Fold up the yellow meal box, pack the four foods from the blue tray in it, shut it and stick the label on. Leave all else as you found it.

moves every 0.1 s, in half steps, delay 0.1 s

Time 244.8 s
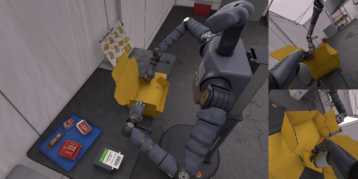C547 R519732489459591505490501401000t516541624i521554625m504550625r489548620l473549609e595651552 L506714401515586549475551418085t515503624i521403625m504403625r488403622l472404606e549694309

R512510497504500516500 L506498515m500499500
R512510497506500515500 L503500512
R509512496504500516500
R509510496504500517500 L500500502
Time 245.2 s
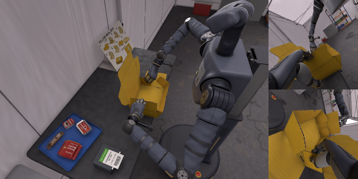C547 R521734488449585509489504401000t516541624i521554625m504550625r488547620l473549609e599652552 L507714405515586549475552418085t515503624i521403625m504403625r488403622l472404606e549695311

R510510498504498517500
R508510498503498514500
R506508499505500511500
R506506499504500507500
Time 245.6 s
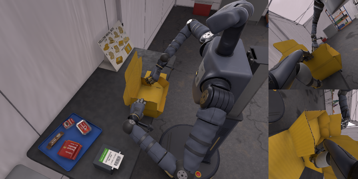C547 R522736487439578511489505401000t516541624i521554625m504550625r488547620l473549609e603655552 L507714405515586549475552418085t515503624i521403625m504403625r488403622l472404606e549695311

R504504499501500504500t497526487
hold
Lm499500500
hold
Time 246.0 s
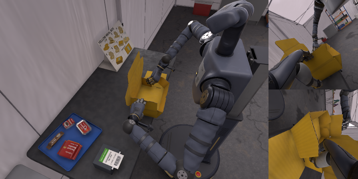C547 R523736487436576512488506401000t516541624i521554625m504550625r488547620l473549609e605657552 L507714405515586549475552418085t515503624i521403625m504403625r488403622l472404606e549695311

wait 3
L502500500
hold
Lm501500500
hold
hold
R500504500t497526487r500497498
R502512500
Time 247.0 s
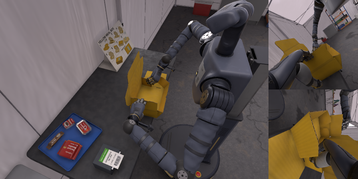C547 R523736487436576512489506401000t515541624i521554625m504550625r488547620l473549609e605657552 L507714405515586549475552418085t515503624i521404625m504403625r488403622l472404606e549695311

R504516499
R502514500
R502514501
R502514501
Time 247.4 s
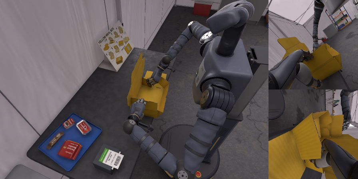C547 R524738487435575512489506401000t515541624i521554625m504550625r488546619l473549609e606658551 L507714405515586549475552418085t515503624i521404625m504403625r488403622l472404606e549695311

R502516501
hold
R502516501501500498500 Li500499500
hold
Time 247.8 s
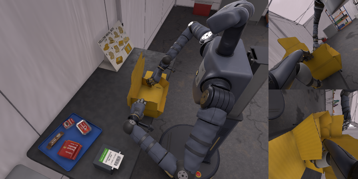C547 R524738487435575512489506401000t514540624i521554625m504550625r488546619l473549609e606658551 L507714404515586549475552418085t515503624i521404625m504403625r488403622l472404606e549695311

hold
L499500502i501499500
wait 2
L501498506
R500518502 L505496511
L506496517500498500500i500498500
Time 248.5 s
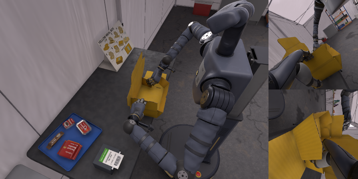C547 R524738487435575512489507401000t514540624i521554625m504550625r488546619l473549609e606659551 L508714405515586549475552418085t515503624i521404626m504403625r488403622l472404606e549695311

Rt505529485i499483492m500493496r500500501 L505498521
L506500525
L505498528
R503516503t504527486i501482492r501498499 L505500528i500497499
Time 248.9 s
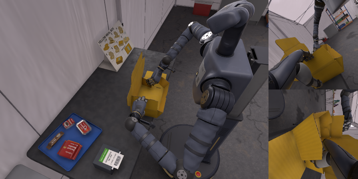C547 R523738487435575512489507401000t515542623i519555625m503550625r488547620l473549609e606659551 L509713409514586550476552418084t515503624i521404626m504403625r488403622l472404606e549696312

L505502528
L505504528i500496499e492504510
R503518503 L505508528i500495499
L506512525
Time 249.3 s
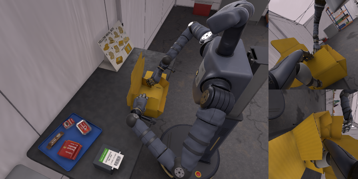C547 R523738487435575512489507401000t515542623i518555625m503551625r488547620l473549609e606659551 L511713414514586550476552418084t515503624i521405626m504403625r488403622l472404606e547697315

L505512521i500495499
L502512518
L501510512
L500508508i500501500m499499500
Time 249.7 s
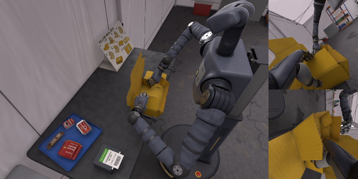C547 R523738487435575512489507401000t514542623i518555625m503550625r488547620l473549609e606659551 L512716419514585550476552418086t515503624i521400625m505404625r488403622l472404606e547699318

Li500503500
Li500503501
Lm499498501
hold
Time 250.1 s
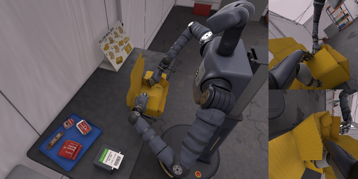C547 R523738487435575512489507401000t514542623i518555625m503550625r488547620l473549609e606659551 L512716419514585550476552418085t515503624i521402625m504404625r488403622l472404606e547700318

L499506504i500501500
L500510506
L500516510
L501520512
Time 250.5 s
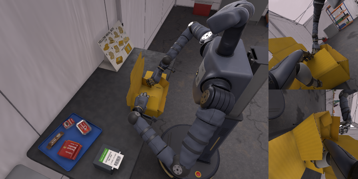C547 R523738487435575512489507401000t514542623i518555625m503550625r488547620l473549609e606659551 L513717420514585550476552418085t515503624i521404626m504403626r488403622l472404606e547700318

L501522514
L501522514496500501500
L502522516
L500524516496500501500m500501500
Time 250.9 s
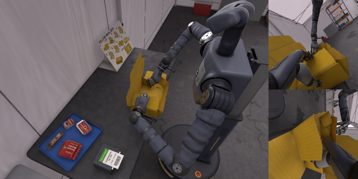C547 R523738487435575512489507401000t514542623i518555625m503550625r488547620l473549609e606659551 L513722422514586549476551418086t515503624i521403625m504402625r488403622l472404606e548701320

L501524514
L501520512496498501500
L500518510
L500518508494500500500m500502501
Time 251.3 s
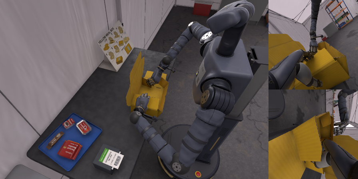C547 R523738487435575512489507401000t514542623i518555625m503550625r488547620l473549609e606659551 L514725425513586548476550417086t515503624i521403625m504401625r488403622l472404606e548703322

Lm500503501
hold
hold
R499506502499500494500 Lm500504501
R497508505497500488500
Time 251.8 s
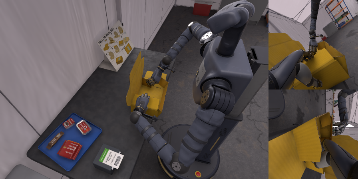C547 R523738487435575512489507401000t514542623i518555625m503550625r488547620l473549609e606659551 L514726425514587548476550417086t515503624i521403625m504401625r488403622l472404606e548703323

R495508505497500486500 Lm500505501
R493506506499500486500t504527486m502493496r500499500 Li499501500
R493504506497500486500
R491500506497500488500 Lm500506501
